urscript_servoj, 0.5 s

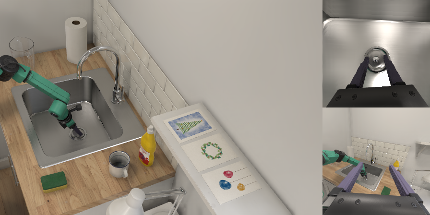R joints 25 40 0 144 -91 58 -6, 317 13 1279, 39 92 -7, 92 -38 4, 80. L joints 36 75 -71 65 -115 38 60, 407 544 767, 25 36 -90, 81 -58 -1, 44. Torso joints 805. Camera 1007 -629 2261, -12 71 -70, 95 29 13
servoj([0.4315, 0.6930, -0.0027, 2.5119, -1.5913, 1.0184, -0.1017]) # right
rq_move(0) # right
servoj([0.6366, 1.3063, -1.2355, 1.1267, -2.0046, 0.6682, 1.0536]) # left
rq_move(114) # left
set_torso([0.805])

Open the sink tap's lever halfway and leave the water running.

servoj([0.4317, 0.6926, -0.0040, 2.5094, -1.5912, 1.0182, -0.1038]) # right
servoj([0.7447, 1.3936, -1.1637, 1.3132, -2.1660, 0.8648, 1.1811]) # left
